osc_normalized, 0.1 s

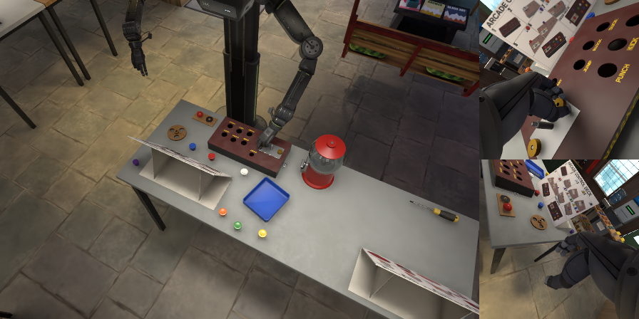R 397 -300 1012, 0 0 -100, 76 65 0, 50, tips 13 8 104, 20 71 106, 5 71 105, -8 34 56, -18 33 50. L 437 415 874, 0 0 -100, -92 39 0, 13, tips 19 -27 104, 20 -51 104, 5 -55 104, -8 -35 48, -18 -34 43. Base. Camera 1252 721 2090, -47 -25 -84, -48 88 0

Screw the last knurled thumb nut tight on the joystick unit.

[-0.003, 0.001, 0.001, 0.000, 0.000, 0.000, -0.25, 0.000, 0.000, 0.000, 0.000, 0.000, 0.000, 0.000, 0.000, 0.000, 0.000, 0.000, 0.000, 0.000, 0.000, 0.000, 0.003, -0.003, 0.003, 0.003, 0.000, -0.222, 0.99, -0.008, 0.000, 0.000, 0.000, 0.000, 0.000, 0.000, 0.000, 0.000, 0.000, 0.000, 0.000, 0.000, 0.000, 0.000, 0.000, 0.000, 0.000]
